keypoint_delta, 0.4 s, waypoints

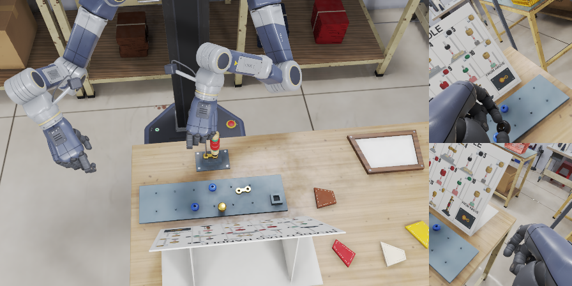R -311 897 548, 32 94 12, 35 0 -94, 28, tips 16 17 107, 16 76 108, 6 44 74, -10 40 66, -22 39 59. L -64 929 626, -19 98 0, 8 1 100, 6, tips 18 -32 107, 18 -60 108, 6 -45 65, -10 -41 58, -22 -41 52. Base. Camera 1101, 0 83 55, 100 0 0

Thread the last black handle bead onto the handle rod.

R500500500501500500501500500t500500500i500501500m500500500r500500500l500500500 L562477531500501495501501507t500498498i501505497m500501500r500500500l500500500 B500500500
